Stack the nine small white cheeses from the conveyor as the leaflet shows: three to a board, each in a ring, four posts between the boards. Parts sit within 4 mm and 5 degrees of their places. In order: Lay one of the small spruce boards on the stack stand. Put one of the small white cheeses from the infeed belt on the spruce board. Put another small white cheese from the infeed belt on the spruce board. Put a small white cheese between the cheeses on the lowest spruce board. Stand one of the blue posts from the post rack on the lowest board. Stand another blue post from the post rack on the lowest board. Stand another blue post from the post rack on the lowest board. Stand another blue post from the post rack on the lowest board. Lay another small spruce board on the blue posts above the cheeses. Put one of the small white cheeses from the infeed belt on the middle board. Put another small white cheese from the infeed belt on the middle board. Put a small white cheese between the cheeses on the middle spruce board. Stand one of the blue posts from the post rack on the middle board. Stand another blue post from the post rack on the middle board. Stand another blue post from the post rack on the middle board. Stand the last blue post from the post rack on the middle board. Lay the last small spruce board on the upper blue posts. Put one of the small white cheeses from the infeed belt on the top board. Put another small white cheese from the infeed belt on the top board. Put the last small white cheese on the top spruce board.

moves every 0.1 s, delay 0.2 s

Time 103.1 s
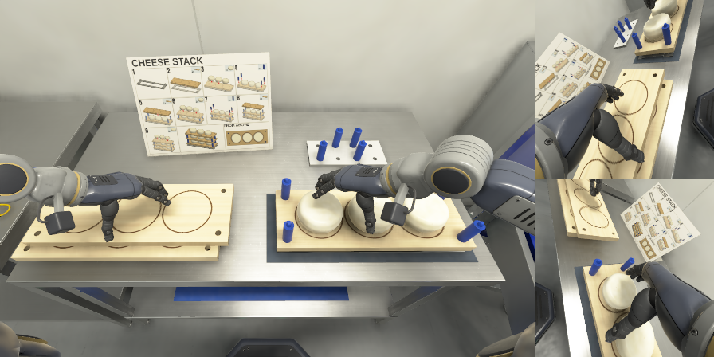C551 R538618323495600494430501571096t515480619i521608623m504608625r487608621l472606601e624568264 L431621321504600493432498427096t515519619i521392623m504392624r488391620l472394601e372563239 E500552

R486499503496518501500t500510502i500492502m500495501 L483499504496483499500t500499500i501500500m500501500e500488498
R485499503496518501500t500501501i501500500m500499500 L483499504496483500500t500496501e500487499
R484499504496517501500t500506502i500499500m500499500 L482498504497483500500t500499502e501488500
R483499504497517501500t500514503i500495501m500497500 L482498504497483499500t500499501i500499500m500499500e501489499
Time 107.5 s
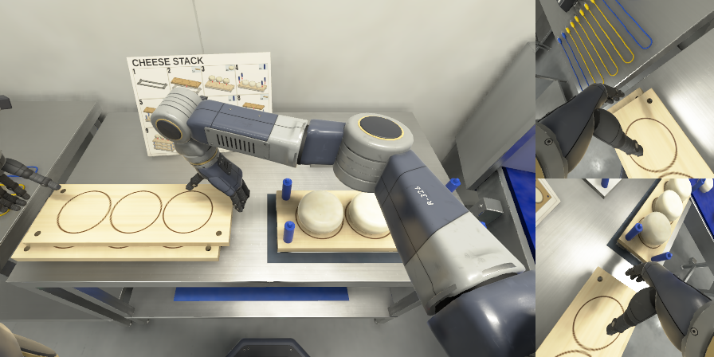C552 R469625339459591500591541500096t515488623i521606624m504606625r487607621l472605602e538569316 L365625339541591500591459500096t515512623i521394624m504394625r488393621l472395602e376547262 E500552

hold
hold
R501507498 L501508499e501501505
R501515498500501500500 L501516499e500508505
R500519498 L502519499e499513503
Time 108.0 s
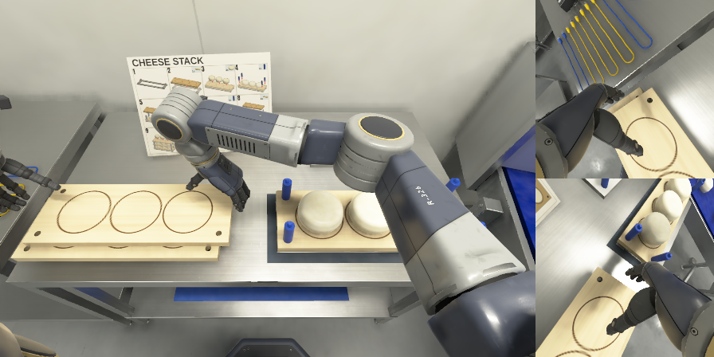C552 R470625339459591500591541500096t515488623i521606624m504606625r487607621l472605602e538569317 L365625339541591500591459500096t515512623i521394624m504394625r488393621l472395602e376547262 E500552

R499519498 L502519499e500510503
R498516498 L503515498
R497511499 L505510499
R495506499 L507505499
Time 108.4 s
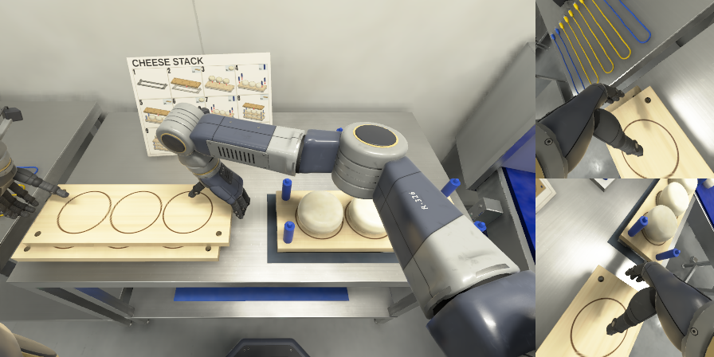C552 R469633339459591500591541499096t515488623i521606624m504606625r487607621l472605602e538573316 L365633339541591500591459500096t515512623i521394624m504394625r488393621l472395602e376551263 E500552

R493501499 L510501499
R491499499 L511499499
R490499499 L511499499
R491499499 L512499499
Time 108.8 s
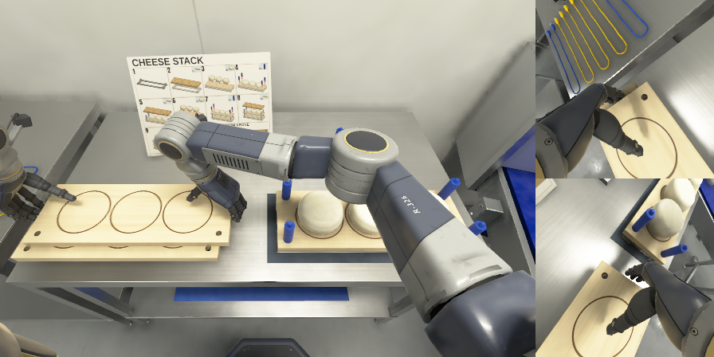C552 R467636339459591500591541499096t515488623i521606624m504606625r487607621l472605602e535574315 L368636339541591500591459500096t515512623i521394624m504394625r488393621l472395602e376552264 E500552

R490499498i500496501m500496500 L513499499i500504501
R492499498i500494502m500493501 Li499506502m500506501r500503501
R494498498i500491503m500490502r501494503 L509498500i499509503m500509502r500506502
R495491498i500489504m500488503r501492503 L509491500i499511504m499511502r500507502
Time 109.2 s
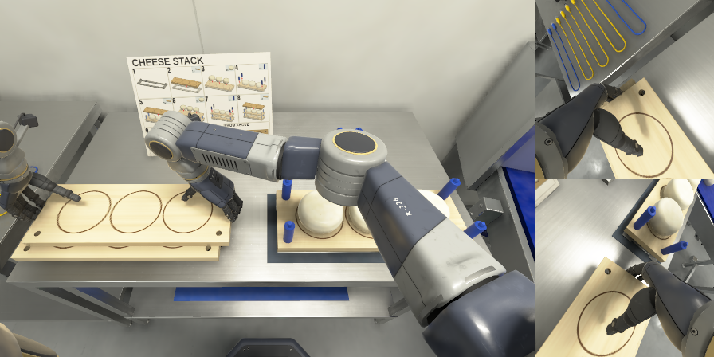C552 R464636339461592500592539499096t515488623i521612621m504613624r487612620l472605602e530574314 L371636339539592500592461500096t515512623i522388622m504387624r488389620l472395602e376551264 E500552

R495483497i500488505m500487503r501491503e499490501 L509484500i499512505m500512503r500508503
R495480497i499487505m500486503r500490503e498489501 L509482500i500513505m500514503r500509503
R495482497i499486505m500485503r500489503e497492500 L510484500i500514505m500515503r500510503
R494488497i499485505m500484503r500489503e495493500 L510490500i500515505m500516502r500510503
